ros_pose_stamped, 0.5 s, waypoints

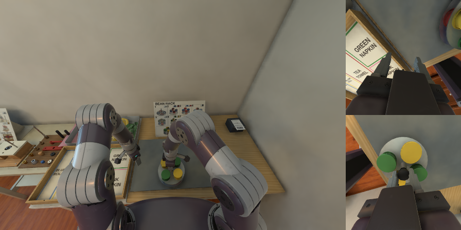R 350 0 133, 0 0 -100, 99 -13 0, 31. L 392 225 133, 0 0 -100, -69 -73 0, 64. Base. Camera 23 -2 864, 72 -2 -69, -3 -100 0
right_pose: {position: {x: 0.3502, y: -0.0004, z: 0.1332}, orientation: {x: 0.750, y: 0.661, z: 0.000, w: 0.003}}
right_gripper: {position: 0.0311}
left_pose: {position: {x: 0.3924, y: 0.2249, z: 0.1325}, orientation: {x: 0.929, y: -0.370, z: -0.002, w: 0.000}}
left_gripper: {position: 0.0638}
base: {forward: 0.0000, left: 0.0000, turn_left: 0.000}

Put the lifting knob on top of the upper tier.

right_pose: {position: {x: 0.3483, y: -0.0010, z: 0.1283}, orientation: {x: 0.990, y: 0.143, z: 0.001, w: 0.002}}
right_gripper: {position: 0.0217}
left_pose: {position: {x: 0.3928, y: 0.2251, z: 0.1324}, orientation: {x: 0.929, y: -0.370, z: -0.002, w: 0.000}}
base: {forward: 0.0002, left: 0.0000, turn_left: 0.000}
